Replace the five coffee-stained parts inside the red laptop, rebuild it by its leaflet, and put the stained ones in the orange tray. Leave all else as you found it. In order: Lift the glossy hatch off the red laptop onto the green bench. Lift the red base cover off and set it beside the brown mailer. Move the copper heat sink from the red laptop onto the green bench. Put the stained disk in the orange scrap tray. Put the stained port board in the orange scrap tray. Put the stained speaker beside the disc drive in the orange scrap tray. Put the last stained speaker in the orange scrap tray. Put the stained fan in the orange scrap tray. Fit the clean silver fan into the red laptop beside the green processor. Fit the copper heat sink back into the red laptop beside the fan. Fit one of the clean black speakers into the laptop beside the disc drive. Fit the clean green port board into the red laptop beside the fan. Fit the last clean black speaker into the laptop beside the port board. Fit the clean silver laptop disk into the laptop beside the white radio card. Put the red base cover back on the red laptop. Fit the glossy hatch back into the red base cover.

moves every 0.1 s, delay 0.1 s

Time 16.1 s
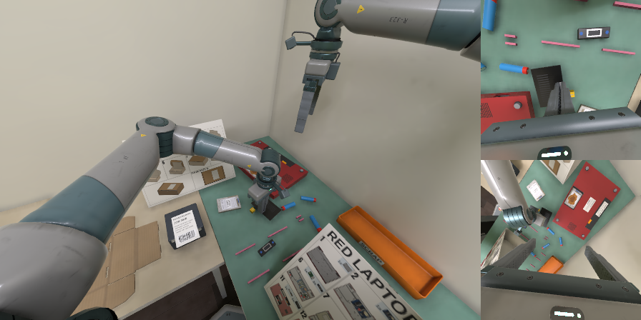C542 R551564367500600500549500587128e608508305 L521654341500600500426500433003e439566346 E508541

hold
hold
hold
hold
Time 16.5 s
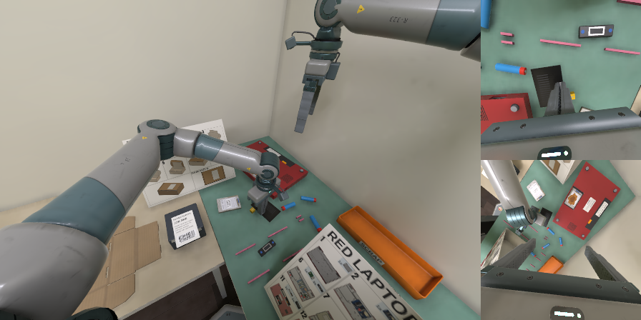C542 R551564367500600500549500587128e608507305 L521656341500600500426500433003e439567346 E508541

L500499499500500500514
L500499499500500500513
hold
hold
L499493499
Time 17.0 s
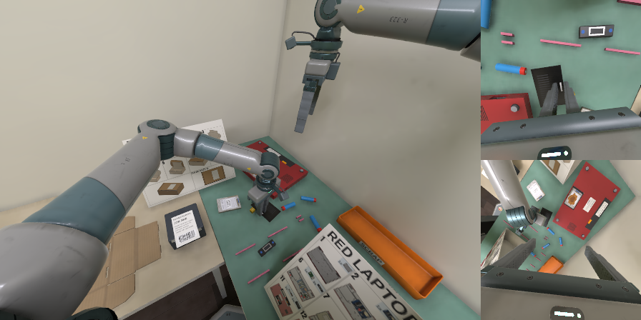C542 R551564367500600500549500587128e608508305 L522656341500600500426500433016e439567346 E508541

L499483499
L499474504
L499471514500501500500
L497474529
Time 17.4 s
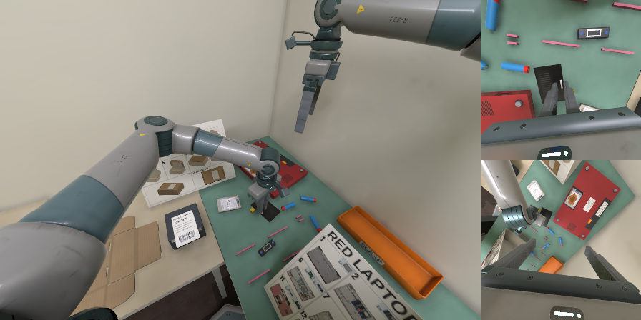C542 R551564367500600500549500587128e608508305 L522650342500600500426500433016e439564346 E508541

L496479547500502500500
L495485560500503500530
L495492567500503500500
L495496570501503500500
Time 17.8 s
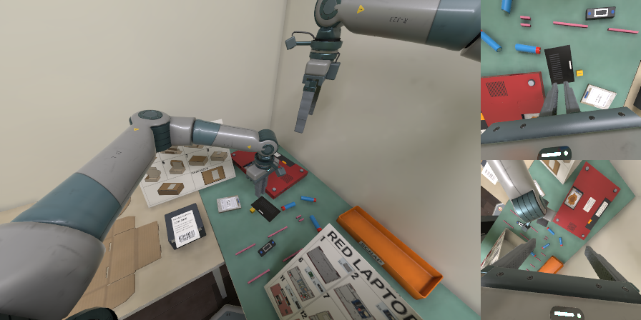C542 R551564367500600500549500587128e608508305 L520644359500600500424500435031e438560346 E508541

L495498570
L495500570501502500500
L495502569501503500500
L496506562
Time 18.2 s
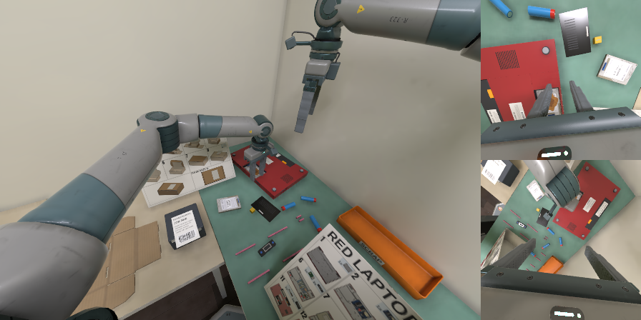C542 R551564367500600500549500587128e608507304 L519643383500600499422499437046e442561346 E508541

L496509550502502500500
L497509532
L498506516502501500500
hold
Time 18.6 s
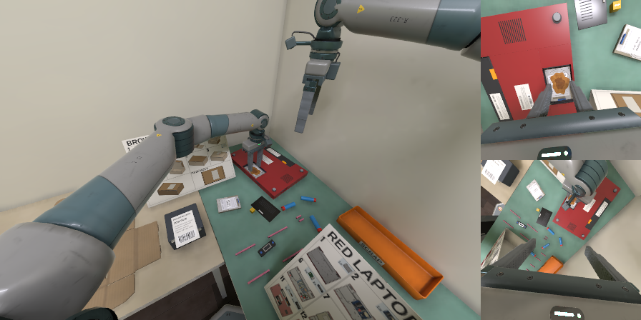C542 R551564367500600500549500587128e608507304 L517646399500600499421499439046e452565345 E508541

hold
hold
hold
L500507499
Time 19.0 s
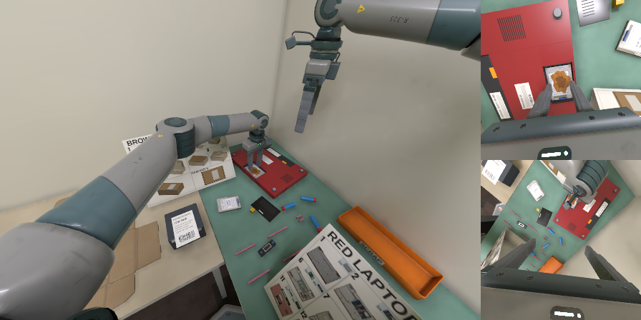C542 R551564367500600500549500587128e608507304 L517647400500600500421500439046e453565345 E508541

L500514500
L500514499
L500508499
L500502499
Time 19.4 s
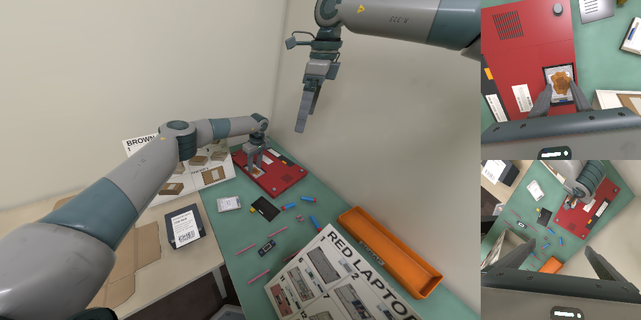C542 R551564367500600500549500587128e608507304 L518651401500600500421500439046e454567345 E508541

L500500499500500500522
L499498499
L500498499
hold
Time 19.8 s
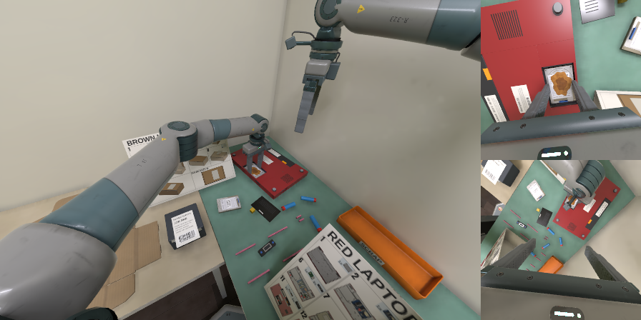C542 R551564367500600500549500587128e608507304 L518651401500600500421500439057e455568345 E508541

L500497499
L500494499
L500491499
L500486499
L499485498
L499490498
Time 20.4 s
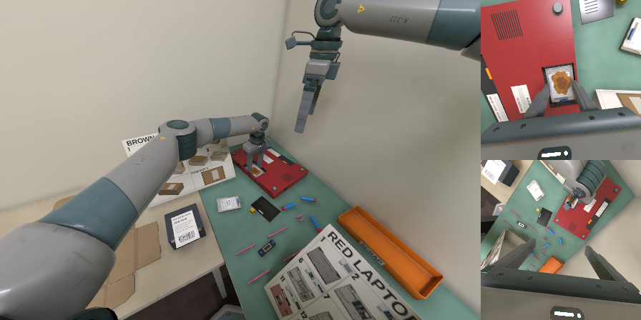C542 R551564367500600500549500587128e608507304 L518649401500600500421500439057e454567345 E508541

hold
hold
hold
hold
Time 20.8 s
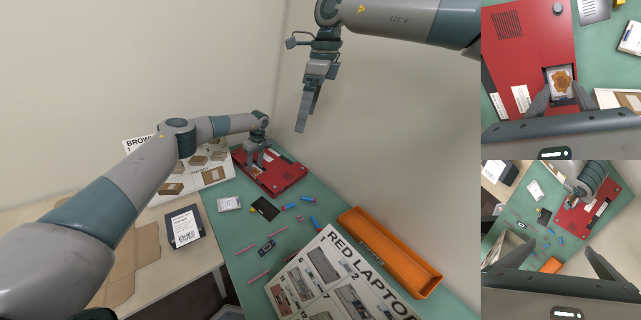C542 R551564367500600500549500587128e608507304 L518647400500600500421499439057e454565345 E508541

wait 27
L498492494501503499500
L497485487500507499500
L494478477500514499500
R499501499500500500460 L491475466500520500500
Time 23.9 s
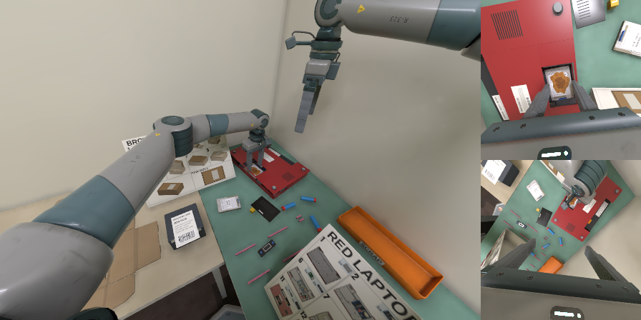C542 R551564367500600500549500587128e608507304 L517644398500600500418500443057e452564345 E508541

R501512504500502500460 L486472454500528500500e460478502
R503527510500504500460 L481470445500534500500
R505544517500506500460 L475470439499538500500
R506556521500507500460 L470472438499539500500
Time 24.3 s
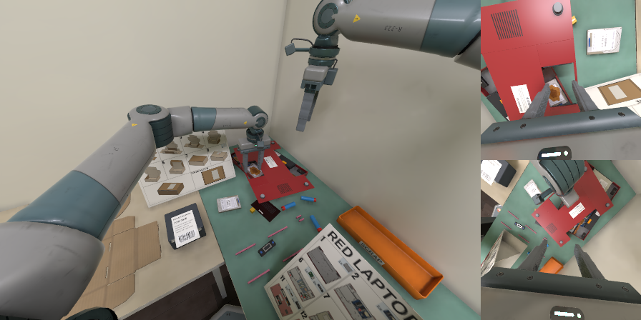C542 R552569369500600500552500586055e608509305 L513635383500600501403500475057e438556346 E508541

R507562524500507500474 L461475441499539500500
R507564525501506500500e496535518 L452479445498537500500
R509565524501507500500e495535517 L443482452498531500500
R510565522501508500500 L437485458498524500500
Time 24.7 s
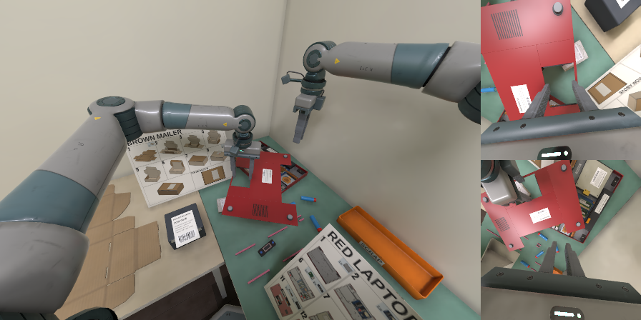C542 R554591378500600499558501581022e608521311 L499627363500600501402500521057e419550343 E508541

R513565520501510500500 L433487464499514500500
R516565518501512500500 L432486467499505500500
R519565515501513500500 L432484467499495500500e435492467
R521565511501513500500 L433481466498488501500
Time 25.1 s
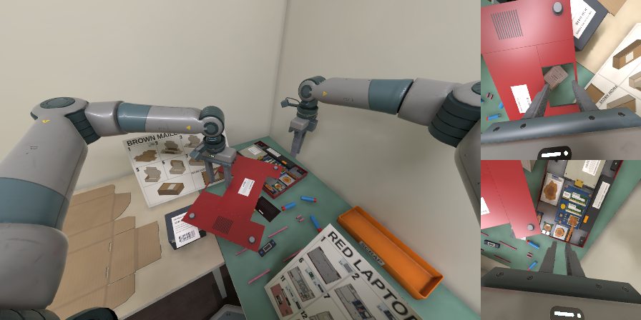C542 R559614385500600499568501573022e608533315 L477623351500600501407500536057e396548335 E508541

R523564506501511500500 L435478465499482501500
R523559502501510500500 L437475463499477500500
R519546499501507500500 L439472461499473500500
R513530498 L441471459499470500500
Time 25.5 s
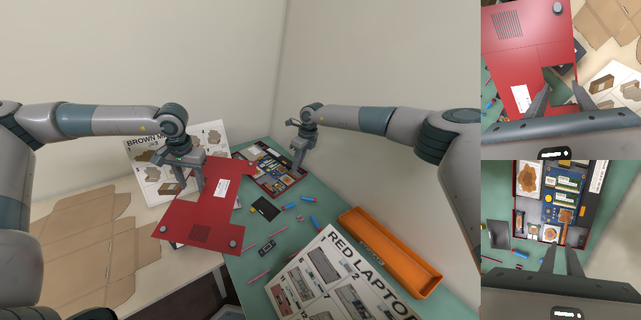C542 R567636388500600499577501563022e609546317 L454615339500600501401500515057e374545321 E508541

R507515498501502500500 L442470458499468501500e451493445
L443470457499467501500e453496441
L443471457499466500500e455500435
R501499499 L442472457499466500500
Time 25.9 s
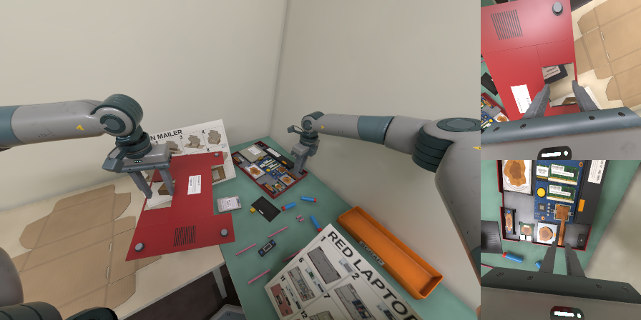C542 R569642388500600500579500561022e611551317 L434605325499600501403500478057e356543302 E508541

L441474458500466500500
L440477458500466500500
L438482460499467501500
L436487462499468501500
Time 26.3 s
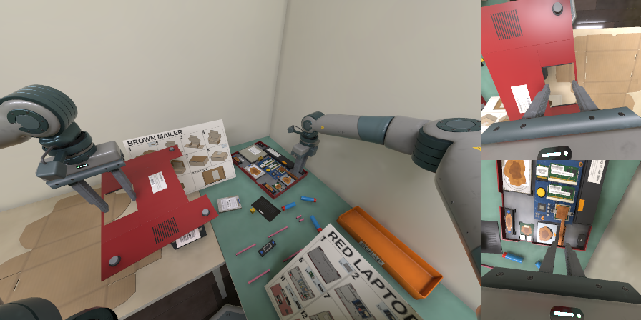C542 R569642388500600500579500561022e611551317 L414597311500600501419501441057e342547276 E508541

L433496467499472501500
L432505472500477500500e490539422
L432519481500485500500e497538429
L435531490500493501500e501534438
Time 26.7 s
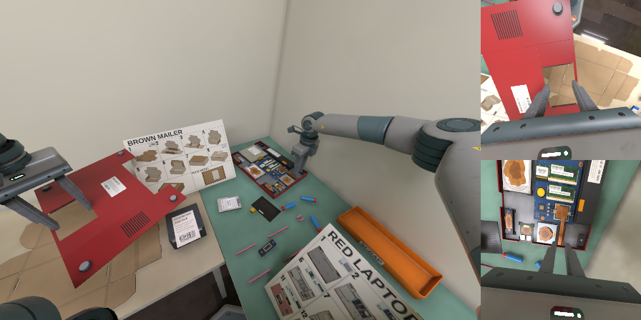C542 R569642388500600500579500561022e611551317 L391597300500600501442500419057e335559248 E508541

L439541499500501501500e504526449
L444548506500506501500e505519461
L449553511500511501500e504512471
L453557515500514501500e503507483
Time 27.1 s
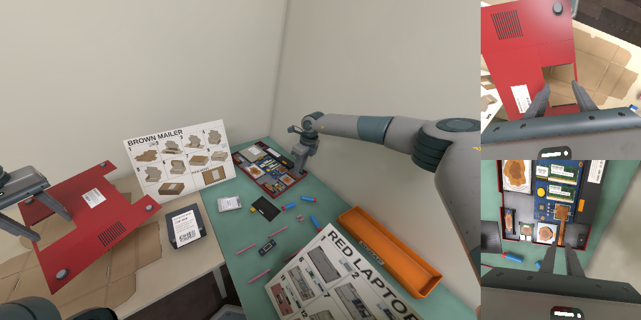C542 R569642388500600500579500561022e611551317 L371611300500600500441500420057e336570229 E508541

L458560517501517501500e502503491
L461561519501518501500e500499498
L467557518501517501500e499498505
L473551516501515501500e498497509
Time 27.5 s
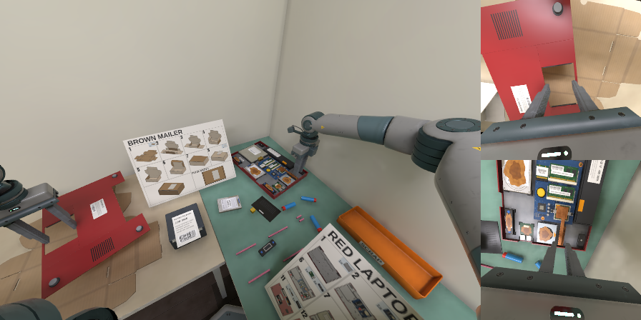C542 R570642388500600500579500561022e611551317 L357632307500600499426499433057e337571224 E508541

L480542513501512501500e498497510
L486536509501509501500e499499512
L492533505
L497530502
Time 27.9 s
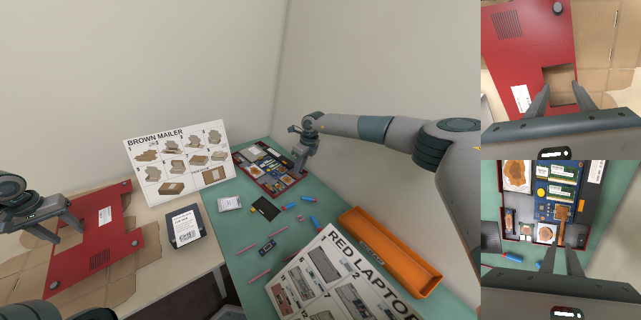C542 R570642388500600500579500561022e611551317 L350648311499600499417499444057e337570227 E508541

L499523500501501500500
L500514499
hold
L501501499
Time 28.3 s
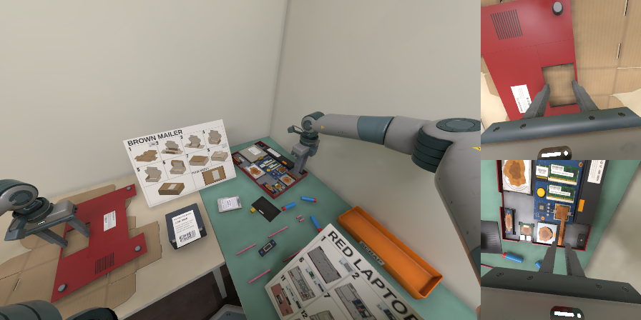C542 R570642388500600500579500561022e611551317 L349656311499600500416499446057e336570229 E508541

hold
hold
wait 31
L501498499500500500490
hold
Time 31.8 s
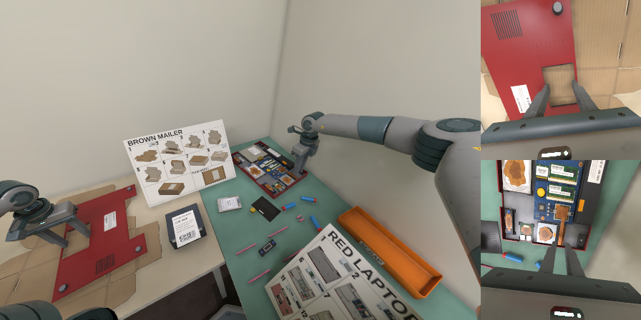C542 R570642388500600500579500561022e611551317 L349656311499600500416499446057e336570229 E508541

L501498499500500500492
hold
R500499500 L500498499
R491501510 L500489499
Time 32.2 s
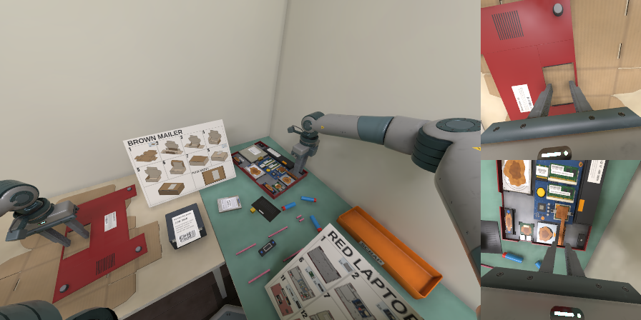C542 R570642388500600500579500561022e611551317 L349656312499600500416499446043e336570230 E508541

R482503521 L502479499e500501497
R477511526 L508470502501498499500e500501499
R480518523500501499500 L517467508501495497505e500502507
R487516514 L535469516501492495500
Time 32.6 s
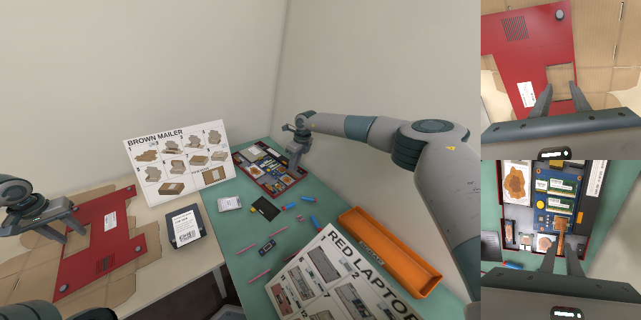C542 R564644395500600499579501561022e604554321 L351649312499600500417500444043e336570228 E508541

L552474524501490494460
R500502502 L564483530501489494460
R502500500 L568490532501488493460
L569496532501488493485
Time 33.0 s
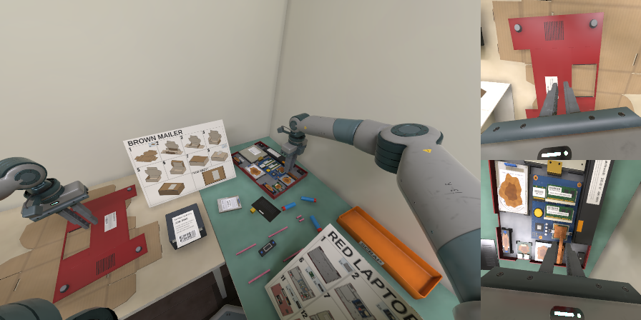C542 R561648398501600499580500561022e597558324 L368641321506600502424506435004e336568237 E508541

L569498532501488492500
L570499533501488492500
L570499533500488492500
L570499533500488492500
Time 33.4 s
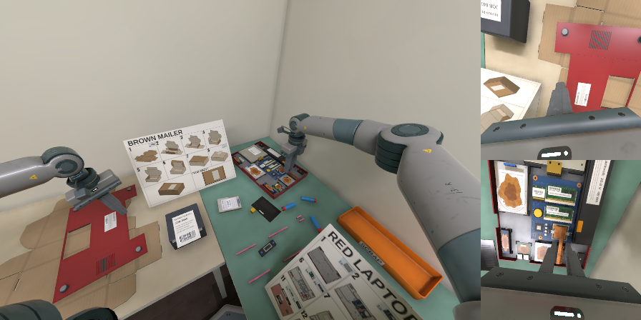C542 R561648398501600500580500561022e597558323 L391641333513599504435512425000e337560256 E508541

L570498533500488492500
L571498534500488492500
L571498534500488492500
L571499534500488491500e531489561
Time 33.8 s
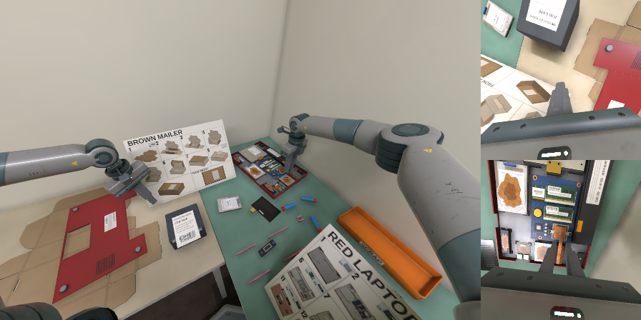C542 R561648397501600500580500561022e597558323 L415641345521598506448516416000e343554278 E508541

L570499533500488491500e534490558
L570498534500488491500
L570498534499488492500
L570498534499488492500
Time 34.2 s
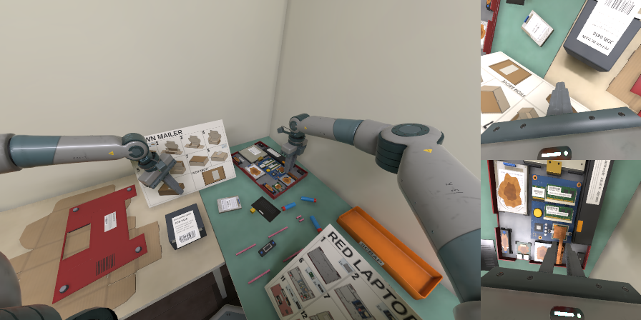C542 R561648397501600500580500561022e597558323 L439641357529595508462519409000e354550299 E508541

L570498534498489492500e545501550
L570498533498489491500e546502546
L570497534498489491500e549501544
L570498534498488491500
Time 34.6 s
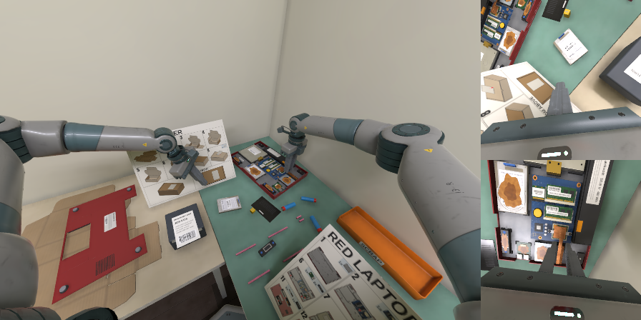C542 R561648397501600500580500561022e597558323 L463640368537593509477519405000e368550316 E508541

L569498535498488492500
L569498535498489492500
L570498534498489491500
L570498534498489491500
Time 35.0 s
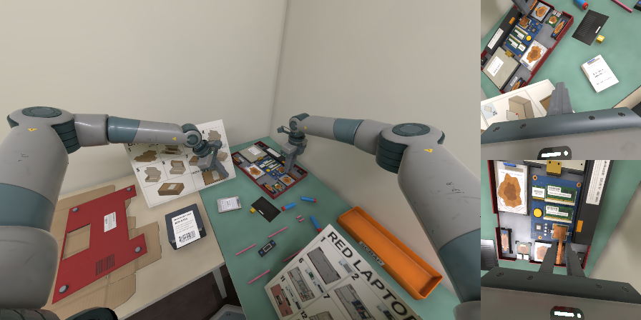C542 R561648397501600500580500561022e597558323 L486640380544589511492517402000e385551330 E508541

L569498534497489491500e557513526
L569498535497489491500
L569497535497489491500
L569498535497489491500
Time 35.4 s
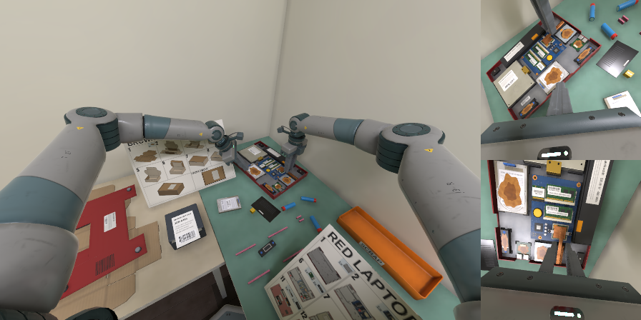C542 R561648397501600500580500561022e597558323 L510640392551585513506512401000e404555339 E508541

L569498534496489491500
L568502534496490491500
L565507533496490492500
L553514527497491493500
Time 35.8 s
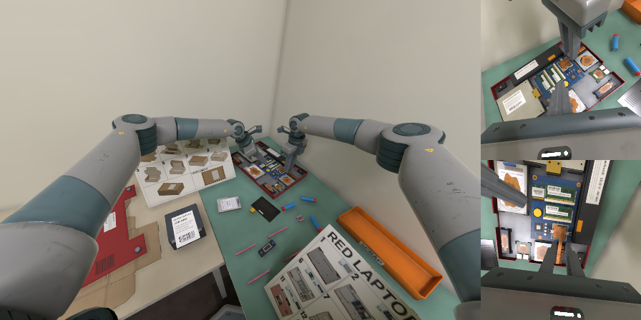C542 R561648397501600500580500561022e597557323 L534640404558580515518505402000e426563344 E508541

L538519520498492494500
L520515511
L507508506
hold
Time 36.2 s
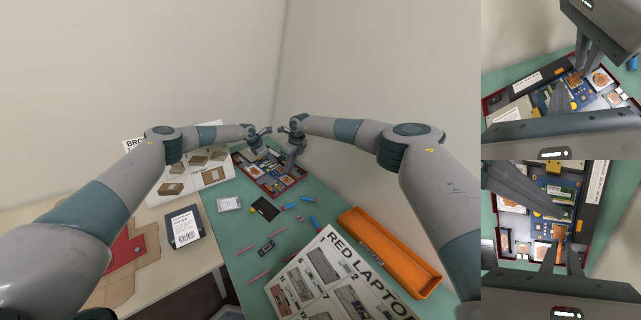C542 R561648397500600500580500561022e596557323 L547646411561577516526500403000e442572345 E508541

hold
hold
R499502499501499500500 L499506499500500499500
R498505498 L499513499
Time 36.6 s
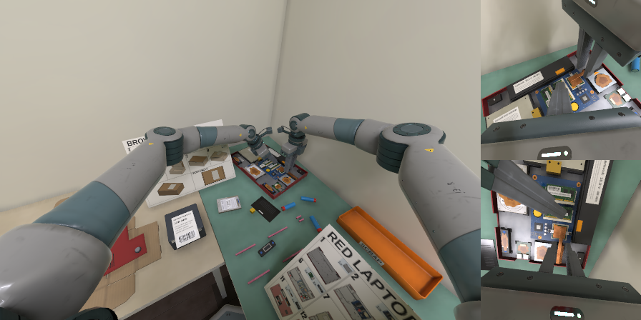C542 R561648397500600500580500561022e597557323 L547646411561577517526500404000e443572345 E508541

R498507498 L499515498
R498508498 L500512498
R499506499500500501500 L500507498
L500506498
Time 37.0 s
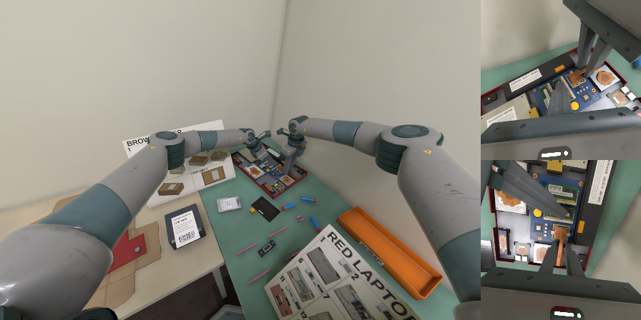C542 R560651397500600500579499561022e597559323 L547650411562576517526500404000e443576344 E508541

hold
hold
hold
R500500499500500500478
hold
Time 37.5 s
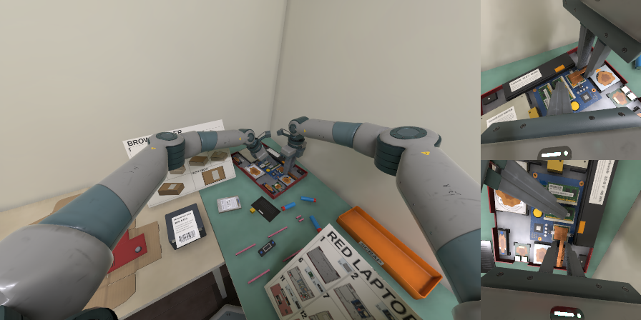C542 R560652397500600500579500561022e597560323 L547650412563576517527500404000e444577344 E508541

hold
R499500499
R499499499
R499496499
R499492499
R499484499
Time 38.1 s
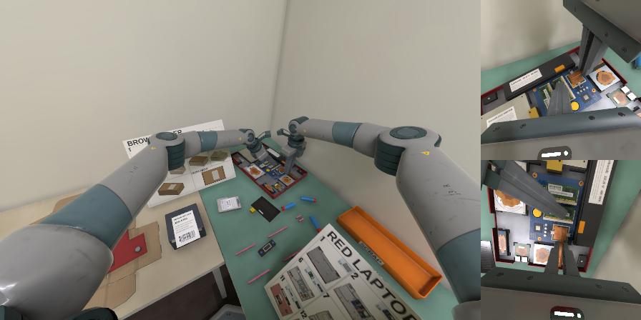C542 R560652397500600500579500561009e596560323 L547650412563576517527500404000e444577344 E508541

R500478499
R501484499
R501491499
hold
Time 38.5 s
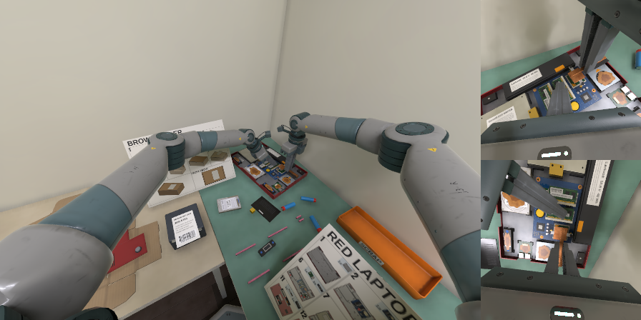C542 R560646397500600501579500561009e598557323 L547650412563576517527500404000e444577345 E508541

hold
hold
L500494498
R501498498 L499484498
R506493489 L493478496497498505500
